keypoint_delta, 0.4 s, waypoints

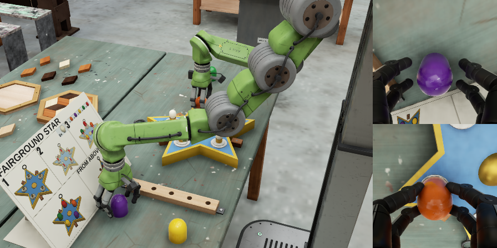R 60 861 1387, 0 100 0, -34 0 -94, 29, tips 19 -22 145, 18 23 146, -18 23 146, -18 -24 146. L -200 905 892, 0 100 1, -73 0 -68, 68, tips 19 42 147, 18 -42 147, -18 -42 147, -18 42 147. Base. Camera 941, 0 57 82, 100 0 0

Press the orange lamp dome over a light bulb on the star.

R500498500501501504498501495t500498500i500502500m500502500r500498500 L500499500497500497503500503t500500500i500500500m500500500r500500500 B500500500
